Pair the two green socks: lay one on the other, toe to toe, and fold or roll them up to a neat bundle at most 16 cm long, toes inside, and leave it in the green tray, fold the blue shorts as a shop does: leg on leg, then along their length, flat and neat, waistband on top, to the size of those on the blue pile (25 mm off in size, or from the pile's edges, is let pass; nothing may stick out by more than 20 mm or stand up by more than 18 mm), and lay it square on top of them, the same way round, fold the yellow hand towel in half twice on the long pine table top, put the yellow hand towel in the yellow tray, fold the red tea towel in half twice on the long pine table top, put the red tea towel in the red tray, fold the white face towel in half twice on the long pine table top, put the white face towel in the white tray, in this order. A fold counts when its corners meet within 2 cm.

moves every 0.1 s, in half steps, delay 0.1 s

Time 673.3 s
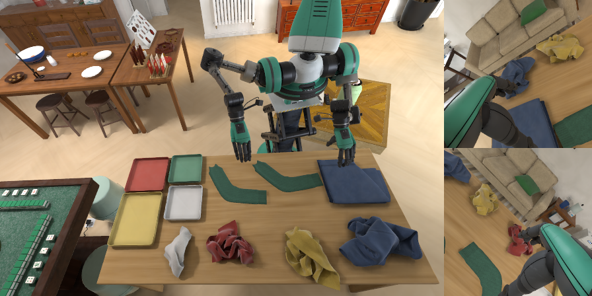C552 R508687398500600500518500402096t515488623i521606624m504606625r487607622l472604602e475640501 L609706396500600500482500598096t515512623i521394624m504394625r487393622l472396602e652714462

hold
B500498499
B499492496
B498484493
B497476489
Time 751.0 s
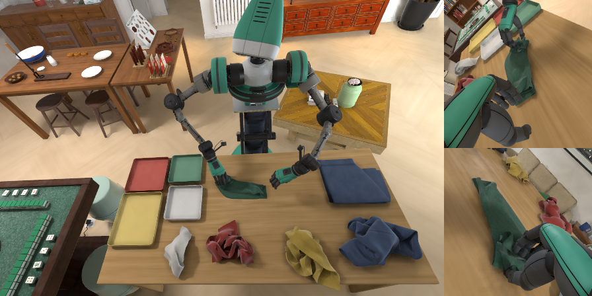C552 R477770408508598484548482414027t515525625i521567625m504567625r488565622l473574610e412700499 L554752390499600500600501498044t515483624i521424625m504423625r488424622l472421609e622706456

R501514497507502502500t500505500i500496501m500496501r500494500l500496500
Rt500504500i500496500r500494500l500496500
R498514501505500502500t500504500i500496500m500497501r500494499l500495500
Rt500506500i500495500m500496501r500494499l500495500
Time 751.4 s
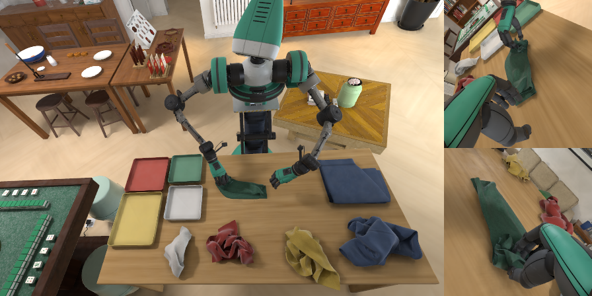C552 R478770406508599486548484414018t515529625i521562625m504562625r488558622l473569610e413700498 L554752390499600500600501498044t515483624i521424625m504423625r488424622l472421609e622706456

Rr500494499l500495500
Rt500506500i501500500m500495501r500495500l500494500
Rt500508499i500501499m500501500r500495500l500494500
Rt500509499r500495500l500494500
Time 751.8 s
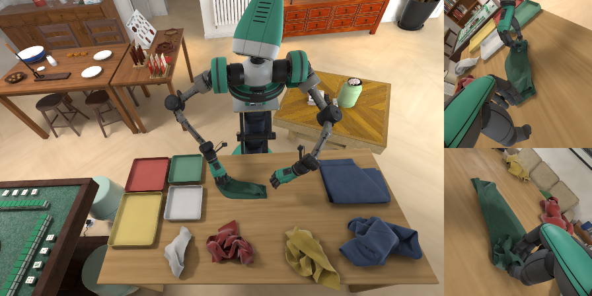C552 R478770406508599486548484414013t515532625i521560626m504559626r487552622l472563610e413700497 L554752390499600500600501498044t515483624i521424625m504423625r488424622l472421609e622706456

Rt500506499i500499500m500498500r500498500l500495500
Rt501510496i500495499m500495499r500504499
Rt501518493i500490497m501493498
R499514503505500502500t502524490i499487496m501492497r500503499l500499499
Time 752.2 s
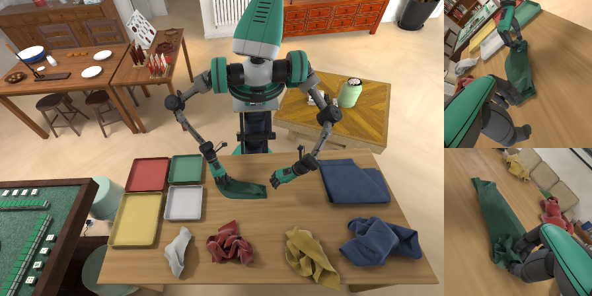C552 R478770406508599486548484414011t515535625i521561625m504559625r487550622l472556610e413700497 L554752390499600500600501498044t515483624i521424625m504423625r488424622l472421609e622706456

R499510503506498504500
R502504499508494505500t502520492l500499500
R503498497511490507500
R505488492512486508500i500489496
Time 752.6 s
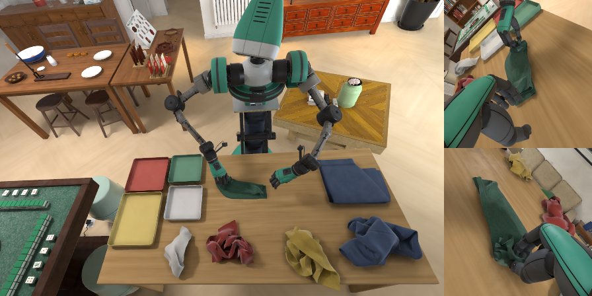C552 R478770406506599489550487415004t515539624i520559625m504558625r487553621l472555609e413700496 L554752390499600500600501498044t515483624i521424625m504423625r488424622l472421609e622706456

R508478488514482510500
R510474488514480510500
R511472489514480510500
R509474490512484508500
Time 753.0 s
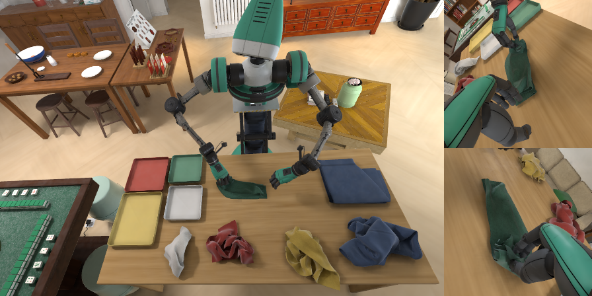C552 R479766404500600498561499421004t516539624i521559625m504558625r487553621l472555609e415700490 L554752390500600500600500498044t515483624i521424625m504423625r488424622l472421609e622706456

R507478491509486507500
R504486494506490504500
R503490497503494503500
R502494499
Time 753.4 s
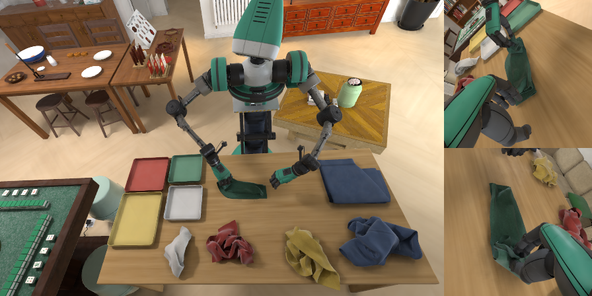C552 R481762403495600505569507428004t516540624i521559625m504558625r487553621l472555609e417701485 L554752390500600500600500498044t515483624i521424625m504423625r488424622l472421609e622706456

hold
R500500500
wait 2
R502498499503498501500
R503496497503496503500
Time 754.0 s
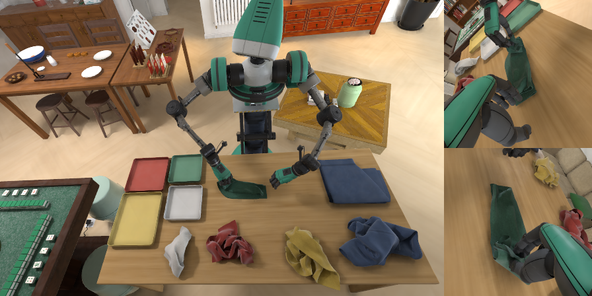C552 R481761403494600506569508428004t516540624i521559625m504558625r487553621l472555609e418701484 L554752390500600500600501498044t515483624i521424625m504423625r488424622l472421609e622706456

R507492491507492506500
R511490489511488511500
R514488486512484515500
R515490484513482517500
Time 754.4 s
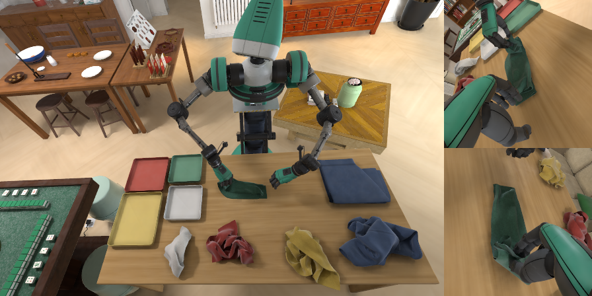C552 R482760401489599510573515433004t516540624i521559625m504558625r487553621l472555609e420701479 L554752390500600500600500498044t515483624i521424625m504423625r488424622l472421609e622706456

R518492485513482519500
R520494484513482519500
R520494486513480519500
R520496486511480519500
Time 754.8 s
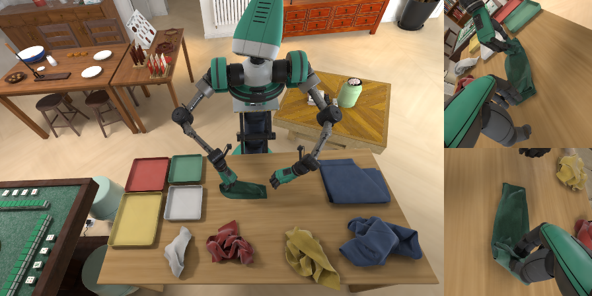C552 R485758398475595517578531445003t517540624i521559625m504557625r487553621l472555609e428702469 L554752390500600500600500498044t515483624i521424625m504423625r488424622l472421609e622706456

R521498488510482520500
R523500487510482520500
R524504489510482522500
R524508489510482522500
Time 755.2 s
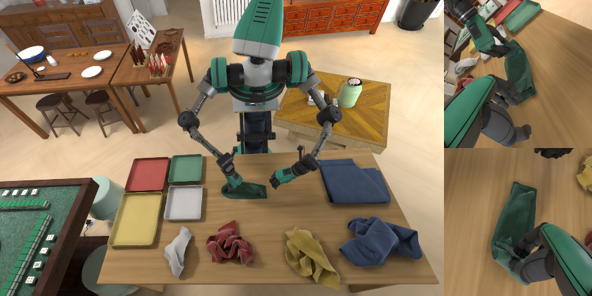C552 R489758396459589521579546460003t517540624i521559625m504557625r487553621l472555609e438702459 L554752390500600500600500498044t515483624i521424625m504423625r488424622l472421609e622706456

R526512490508482521500
R526514490508480521500
R527516492507480523500
R524518491507482523500
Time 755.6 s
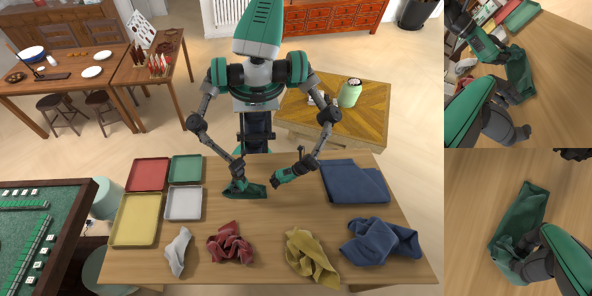C552 R493760393443580520575561474003t517540624i521558625m504557625r487553621l472555609e450701452 L554752390500600500600500498044t515483624i521424625m504423625r488424622l472421609e622706456

R523516493505484519500
R519514495502488516500
R514510497500492511500
R508508499500494506500
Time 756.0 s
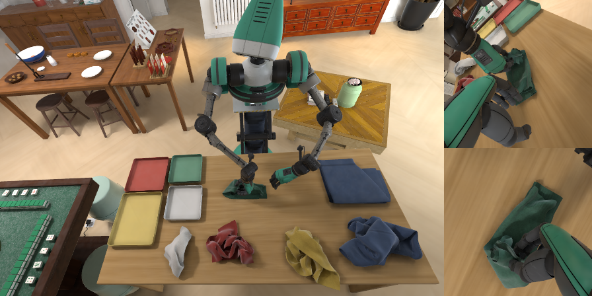C552 R498763391430569516568572485003t517540624i521558625m504557625r487553621l472555609e462700447 L554752389500600500600500498044t515483624i521424625m504423625r488424622l472421609e622706456

hold
hold
hold
hold
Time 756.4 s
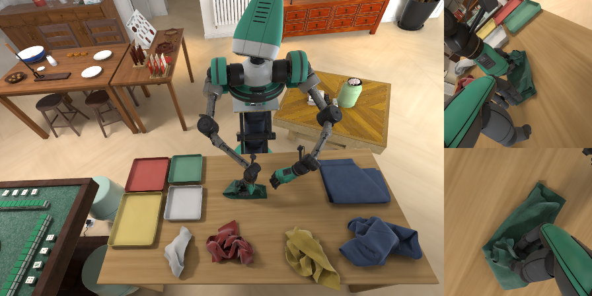C552 R499764391427567514566574487003t517540624i521558625m504557625r487553621l472555609e464700447 L554752390499600500600501498044t515483624i521424625m504423625r488424622l472421609e622706456

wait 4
R503502501501498502500
R504504500
R506506500501496504500
R508508499500494506500
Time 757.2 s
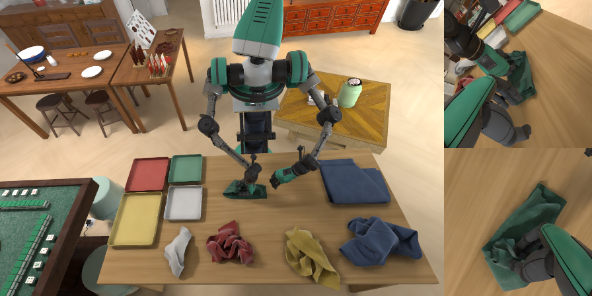C552 R499765391426566513565575488003t517540624i521558625m504557625r487553621l472555609e465700447 L554752390500600500600501498044t515483624i521424625m504423625r488424622l472421609e622706456

R513508500501492508500
R513508500501492508500
R508506499
R504504499501498502500
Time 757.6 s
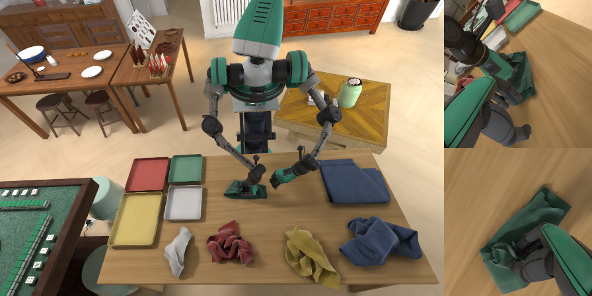C552 R501766391422562510562578492003t517540624i521558625m504557625r487553621l472555609e470700446 L554752390500600500600500498044t515483624i521424625m504423625r488424622l472421609e622706456

R502502499
R502500499500498500500
hold
hold
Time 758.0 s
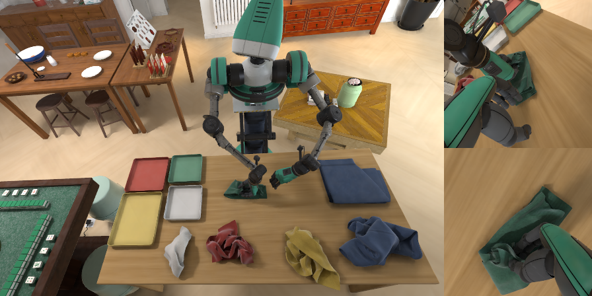C552 R502767390422562509561579493003t517540624i521558625m504557625r487553621l472555609e471700446 L554752390500600500600500498044t515483624i521424625m504423625r488424622l472421609e622706456

hold
Rt500516493i500492497m500496498r500501501l500501500
R503498501t499504498i500498499m500502500r500506501l500507500
R504496500t498491500i500506500m500508500r501509500l500508500
Rt498487501i500508501m500510501r501508499l501510500
R502496499t498486501i500509501m500509500r500509500l500508500
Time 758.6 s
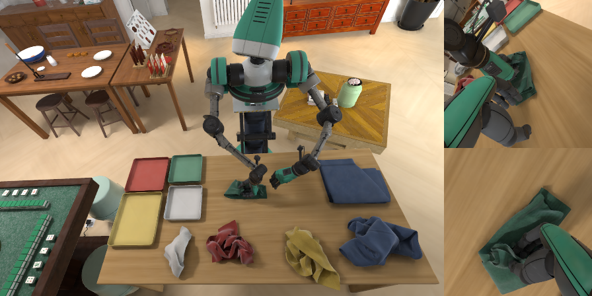C552 R502766390422562509561579493010t516536623i521561625m504561625r488560622l472561609e471700446 L554752390500600500600501498044t515483624i521424625m504423625r488424622l472421609e622706456

R504496500i500505500m500504500r500507500l500507500
R504496500t500497500i500502500
R502496499
R502498499t500501500
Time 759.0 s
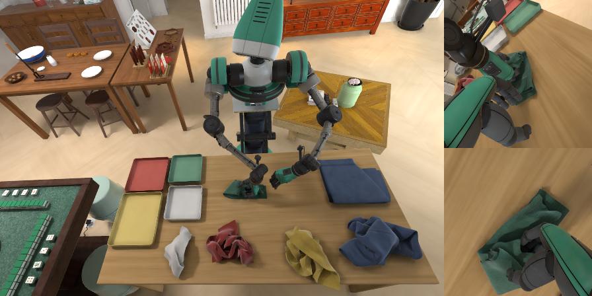C552 R503766390422562509561579493027t515525624i521568625m504567625r488568621l472569609e472700446 L554752390499600500600501498044t515483624i521424625m504423625r488424622l472421609e622706456

hold
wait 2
R503496501
R508494499
R516490498
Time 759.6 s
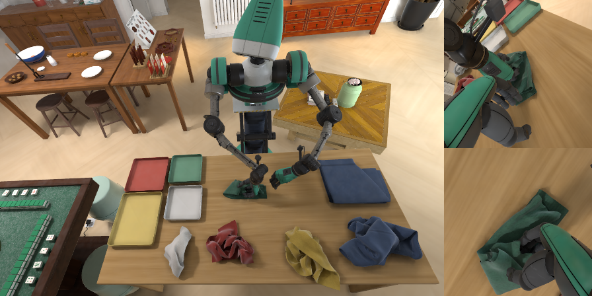C552 R503766390422562509561579493027t515526624i521568625m504567625r488568621l472569609e472700445 L554752390499600500600501498044t515483624i521424625m504423625r488424622l472421609e622706456

R521486499
R523482498499500498500
R521478499499500496500
R515474501500502494500
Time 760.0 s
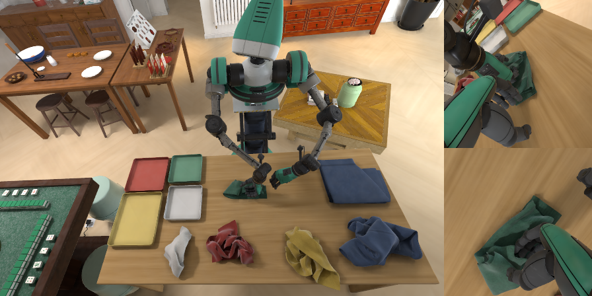C552 R507763390422562509562578493027t515526624i521568626m504567625r488568621l472569609e475699445 L554752390499600500600501498044t515483624i521424625m504423625r488424622l472421609e622706456

R505470502499502492500
R496466501497504486500e461490498
R491462503497508480500e445490501
R483458506497514474500
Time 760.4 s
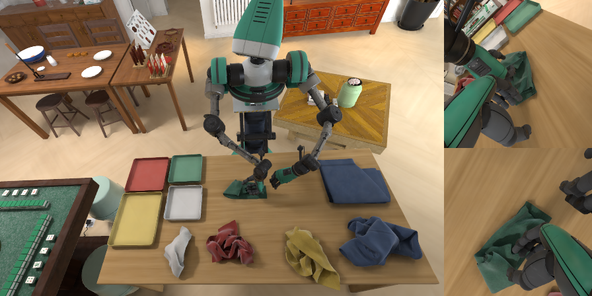C552 R509757390427568509567574491027t515526624i521568626m504567625r488568621l472569609e471697444 L554752390499600500600501498044t515483624i521424625m504423625r488424622l472421609e622706456

R478456508495516470500
R474458510494518468500
R472462510494520468500
R470468511493520470500
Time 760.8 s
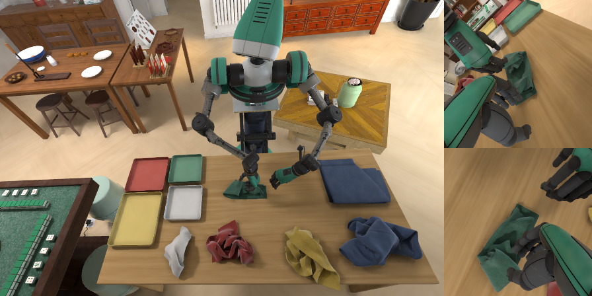C552 R506748392444582513579557480027t515526624i521568626m504567625r488568621l472569609e456697447 L554752390499600500600501498044t515483624i521424625m504423625r488424622l472421609e622706456

R470474511493520475500
R470478511492520478500
R468482512492520479500
R463484514491520482500
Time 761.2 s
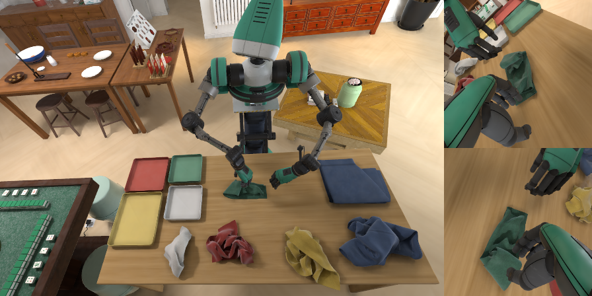C552 R500743394463592514585539465027t515526624i521568626m504567625r488568621l472569609e442699455 L554752390499600500600501498044t515483624i521424625m504423625r488424622l472421609e622706456

R459486515491520482500
R454486515491522482500
R452488516491522482500
R449490517489524483500
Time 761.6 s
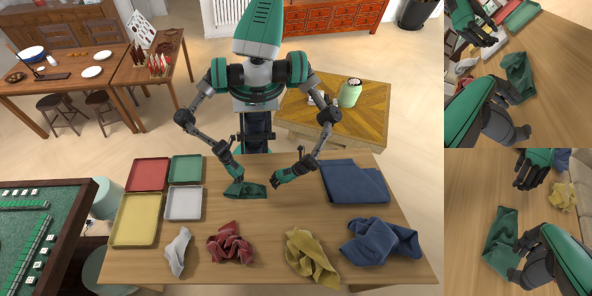C552 R492740397479597512583524450027t515526624i521568626m504567625r488568621l472569609e430700465 L554752390499600500600501498044t515483624i521424625m504423625r488424622l472421609e622706456

R445490518490524485500
R444492521490524485500
R441494520489526487500
R447496518489524489500
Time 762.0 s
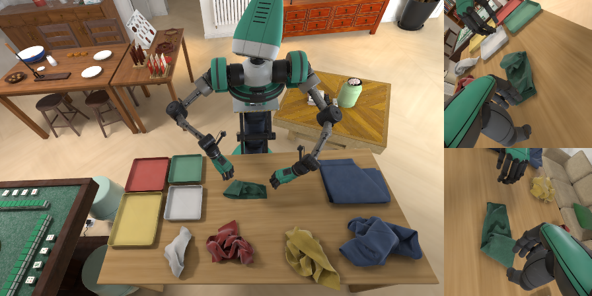C552 R482738401492599506575510434027t515526624i521568626m504567625r488568621l472569609e418697480 L554752390499600500600501498044t515483624i521424625m504423625r488424622l472421609e622706456

R457498516492518490500
R470500511495512493500
R481498507497508497500
R491500503
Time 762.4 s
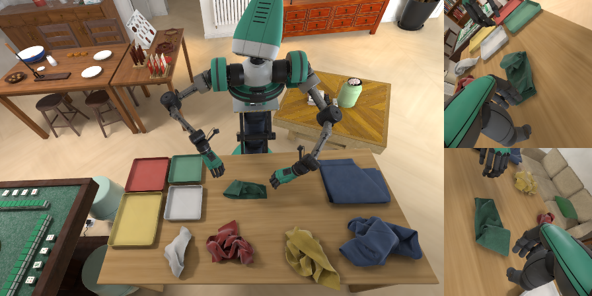C552 R472737404500600500565500424027t515526624i521568626m504567625r488568621l472569609e411691491 L554752390499600500600501498044t515483624i521424625m504423625r488424622l472421609e622706456

R496500501500502500500
hold
hold
R504502499500496500500t500497500i500503500m500503500r500503500l500504500 L504496500500496500500
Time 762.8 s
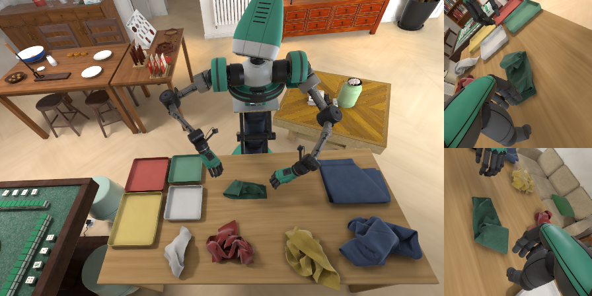C552 R471737404500600500563500422027t515526624i521568626m504567625r488568621l472569609e410689493 L554752390499600500600501498044t515483624i521424625m504423625r488424622l472421609e622706456

R509506497499492498500t500492500i500508500m500509500r500509500l500509500 L511492500500494500500
R516514492496484495500t500491500i500508500l500509500 L520486501500490500500
R523522487495478493500t500494500 L529482502500484500500
R530528484495470491500 L536476504500478500500
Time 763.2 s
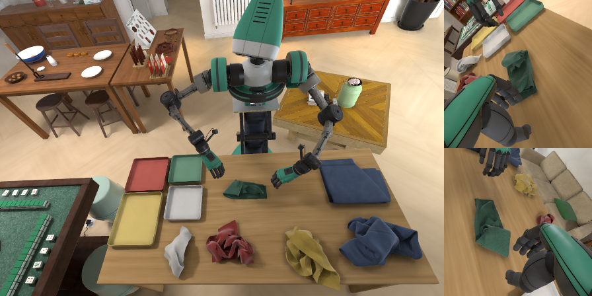C552 R473739403502600499568498427039t515520624i521574626m504574625r488575621l472577610e411691492 L556751390500600500600500503044t515483624i521424625m504423625r488424622l472421609e624706457

R534530483493466492500e520528473 L542472504500474500500e543484524
R534530483493468492500 L544472503500472500500
R530528484493470492500 L541470502500472500500
R527530488495472491500 L541472502500472500500
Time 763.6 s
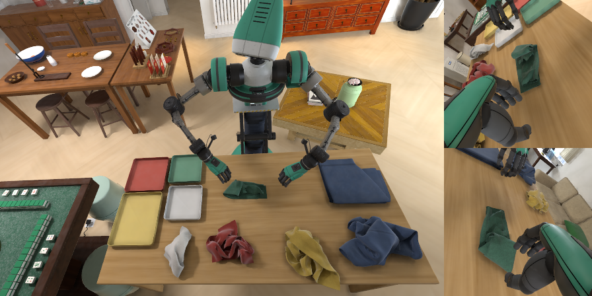C552 R480745399508600495582490444044t515517624i521576626m504576625r488577621l472579610e415698486 L564745390500600500598500521044t515483624i521424625m504423625r488424622l472421609e633703462

R523528487495476493500 L541472502500472500500
R519526489495480493500 L539474502500472500500
R516524492496484495500 L539474502500472500500
R511524494499488496500 L539476501500472500500
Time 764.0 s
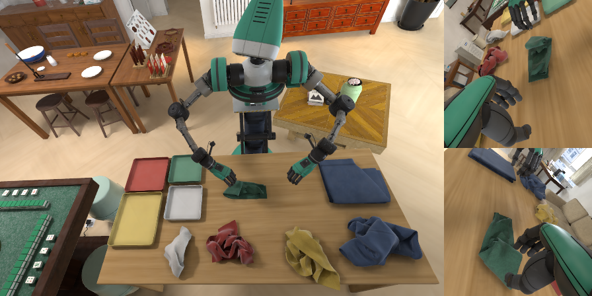C552 R486751396515599494591484461044t515517624i521576626m504576625r488577621l472579610e420704482 L573739390500600500591501541044t515483624i521424625m504423625r488424622l472421609e640700468

R507522495499490496500 L539478501500470500500
R505522496499492496500 L537478501502470499500
R505522496499494498500 L534478500502472499500
R503520497499494498500 L534478500500472500500
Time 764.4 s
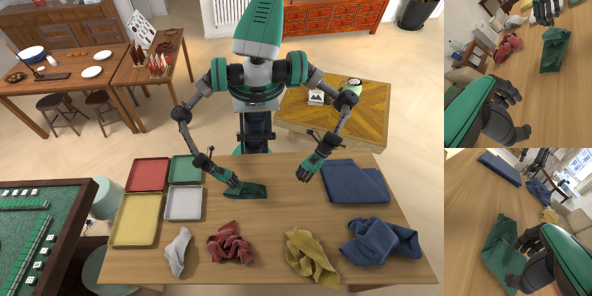C552 R488756395518598494593481468044t515517624i521576626m504576625r488577621l472579610e424707479 L581734391500600500580500560044t515483624i521424625m504423625r488424622l472421609e646697473

R503518497 L536480499500470500500
R503516497497496499500 L534480500500470500500
R502516499 L532482501500472500500
R502512499500498500500 L528484500500474500500
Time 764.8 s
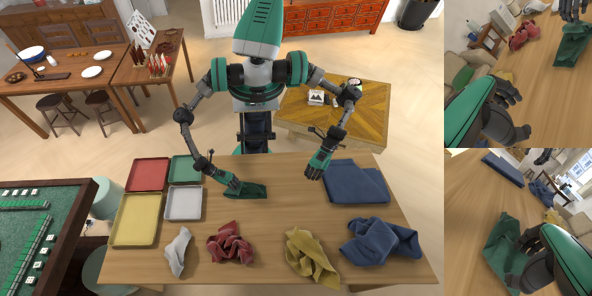C552 R488760394520598494594479472044t515517624i521576626m504576625r488577621l472579610e426710478 L588730390500600500565500576044t515483624i521424625m504423625r488424622l472421609e650694478

R502510499 L522488500500480500500
R500506500500498500500 L515492499500486500500
R498504501 L508494499500490500500
L503496501
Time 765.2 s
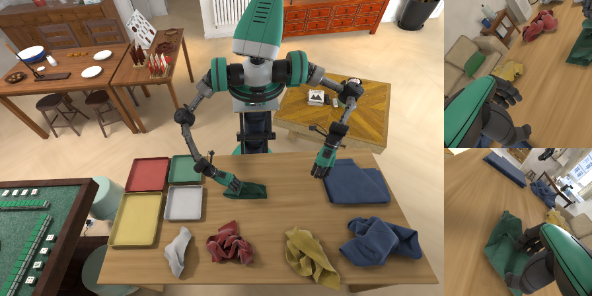C552 R489763394520598494594479473044t515517624i521576626m504576625r488577621l472579610e427711478 L593728390499600500553501585044t515483624i521424625m504423625r488424622l472421609e652691481

R500500500
L500500500
hold
R500500500
R500502500
R500504500
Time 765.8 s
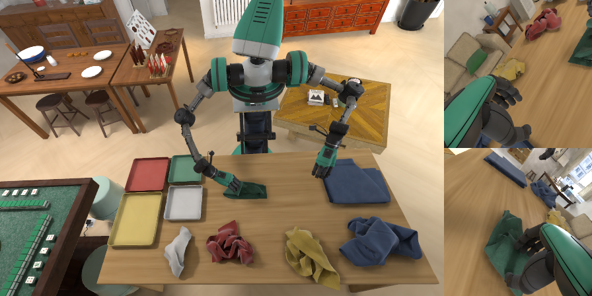C552 R489763394520598494594479473044t515517624i521576626m504576625r488577621l472579610e427711478 L594727390499600500551501586044t515483624i521424625m504423625r488424622l472421609e652691481

R500508500
R500512500
R501516502
R501518502
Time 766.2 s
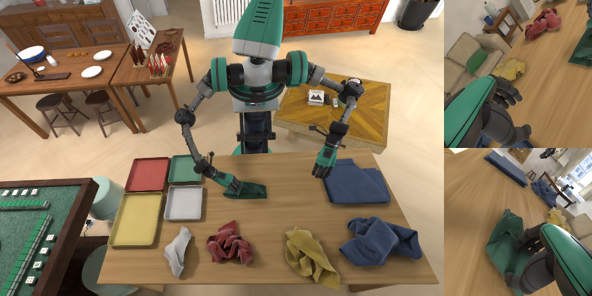C552 R489765394520598494594479473044t515517624i521576626m504576625r488577621l472579610e428711478 L594727390499600500551501586044t515483624i521424625m504423625r488424622l472421609e652691481

R500518500
R498518501
R498516501
R500514500
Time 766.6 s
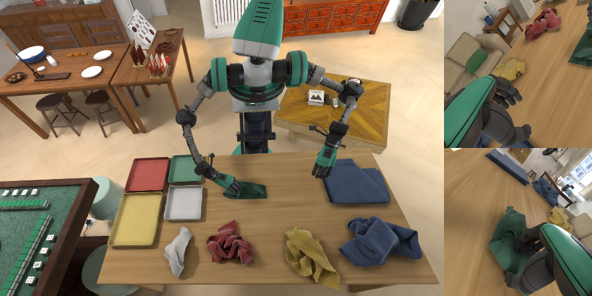C552 R489769394520598494594479474044t515517624i521576626m504576625r488577621l472579610e429713478 L594727390499600500551501586044t515483624i521424625m504423625r488424622l472421609e652691481

R500510500
R500508500
L500500500
hold
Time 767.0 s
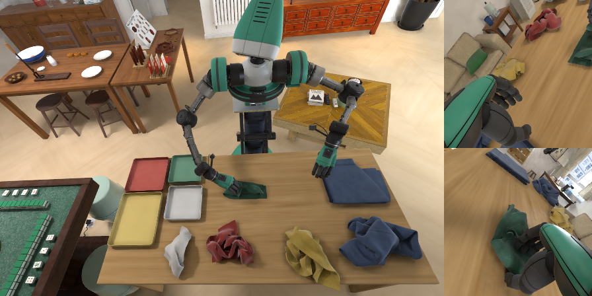C552 R489770394520598494594479473044t515517624i521577626m504577625r488577621l472579610e430713478 L594727390499600500551501586044t515483624i521424625m504423625r488424622l472421609e652691481

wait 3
Rm499499501
Rt500506500i500495500m500495501r500495500l500496500
R503508501m500495500
R504508500501500504500i500495500m500494500r500495500
R504508499t500504500i500494500m500494500r500495500l500496500
R504508499502500506500t500504500i500494500r500495500l500496500
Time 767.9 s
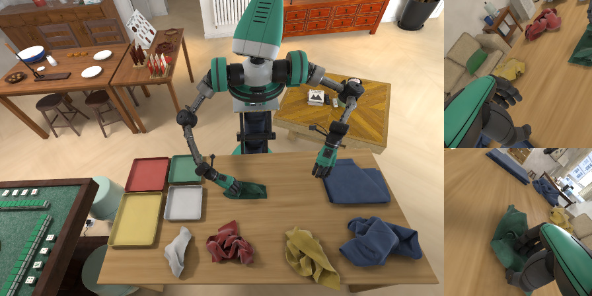C552 R489770394520598494594479473036t515523624i521573626m504573625r488573621l472575609e430713478 L594727390499600500551501586044t515483624i521424625m504423625r488424622l472421609e652691481

R504508500t500504500i500494500m500495500r500495500l500496500
R504510500502500506500t500504500i500494500m500494500r500495500l500495500
R504512499502500506500t500504500i500494500r500495500l500495500
R504512499503500507500t500505500i500494500m500495500r500495500l501494500
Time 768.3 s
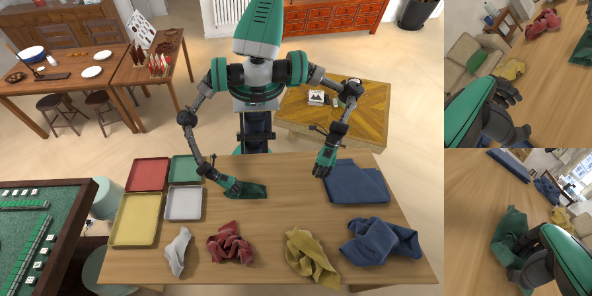C552 R491770394518598494595481473027t515526625i521568626m504568625r488567622l472570610e430713477 L594727391499600500551501586044t515483624i521424625m504423625r488424622l472421609e652691481

R503512501t500505500i500493500m500495500r500495500l501494500
R503514501504500505500t500505500i500493500m500495500r500495500l500494500
R500516500504500505500t500505499i500493499m500495500r500495500l500494500
R500516500t500506499i500497499m500495500r500495500l500494500
